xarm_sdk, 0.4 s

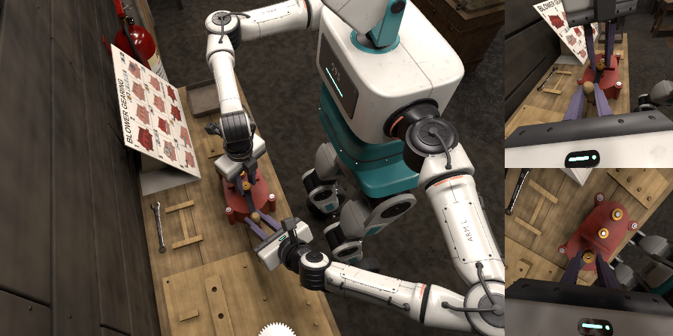R 405 65 947, 0 0 -100, -89 -46 0, 35. L 410 173 955, 30 -79 -53, -94 -35 0, 23. Base. Camera 459 559 1824, -8 -52 -85, -96 27 -7
right.set_servo_cartesian([404.7, 64.5, 947.0, -180.0, 0.2, -62.4])
right.set_gripper_position(229)
left.set_servo_cartesian([409.8, 173.3, 955.4, -179.9, -58.0, -69.6])
left.set_gripper_position(154)
base.move(0.0, 0.0, 0.0)

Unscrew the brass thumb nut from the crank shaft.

right.set_servo_cartesian([405.4, 64.6, 947.0, -180.0, 0.0, -117.0])
left.set_servo_cartesian([409.6, 173.4, 956.0, -179.9, -58.0, -69.6])
left.set_gripper_position(0)
